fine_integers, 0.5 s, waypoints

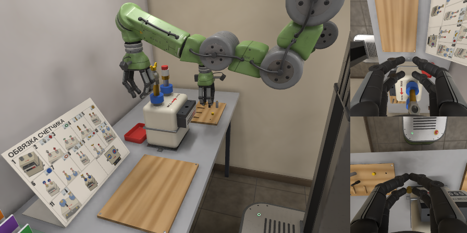R 428 -171 865, -6 0 -100, 0 100 0, 0, tips 18 -5 146, 18 8 146, -18 14 146, -18 -12 146. L 592 153 1031, 0 1 -100, 100 -1 0, 15, tips 19 15 147, 18 -15 146, -18 -15 146, -18 15 147. Base. Camera 147 891 1370, 35 -81 -46, -93 -36 -7
42810,-17053,86522,-30,-30838,24,0,1825,-471,14591,1842,803,14618,-1842,1438,14625,-1842,-1223,14644,59199,15272,103091,-22259,-22105,-84,1458,1878,1518,14655,1842,-1540,14624,-1842,-1536,14639,-1842,1543,14650,0,0,0

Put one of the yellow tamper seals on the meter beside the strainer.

44461,-6015,92004,-32,-30869,-245,0,1825,-255,14519,1842,364,14385,-1842,956,14458,-1842,-691,14472,59194,15292,103091,-22260,-22108,-96,1474,1877,1491,14647,1842,-1552,14620,-1842,-1508,14645,-1842,1524,14634,-14,-9,0
